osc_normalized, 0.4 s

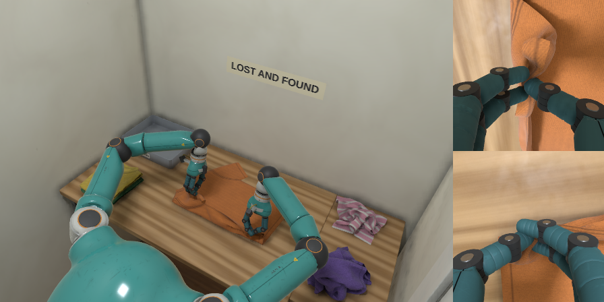R 507 -101 858, -29 0 -96, 0 100 0, 0, tips 0 -3 142, 12 -3 141, -12 9 145. L 514 175 893, -17 0 -99, 98 -1 -17, 0, tips 0 5 141, 12 -7 145, -12 -7 145. Base. Camera -229 -465 1885, 65 43 -63, 58 -81 4

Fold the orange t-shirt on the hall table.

[0.109, -0.004, -0.032, 0.004, 0.104, 0.007, 1.00, 0.000, 0.000, 0.000, 0.000, 0.000, 0.000, 0.000, 0.000, 0.000, 0.185, 0.007, -0.064, -0.048, 0.074, -0.239, 1.00, 0.000, 0.000, 0.000, 0.000, 0.000, 0.000, 0.000, 0.000, 0.000, 0.000, 0.000, 0.000]
